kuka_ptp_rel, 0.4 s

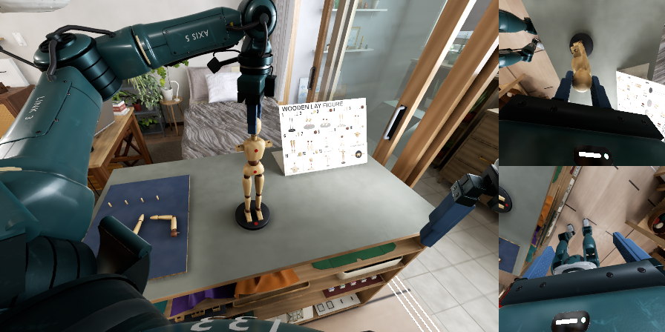R joints 94 37 -60 121 -69 116 -90, 326 -133 363, 0 0 -100, 0 -100 0, 110. L joints 115 48 -97 90 -73 101 150, 481 259 355, 1 0 -100, 96 28 1, 33. Torso joints 491. Base. Head 31 38. Camera 103 44 571, 67 41 -62, 52 -86 0

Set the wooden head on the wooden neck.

L: PTP_REL {A1 -2.64, A2 0.35, A3 3.79, A4 0.32, A5 -1.68, A6 1.55, A7 -37.98}
L: GRIP(0.0)
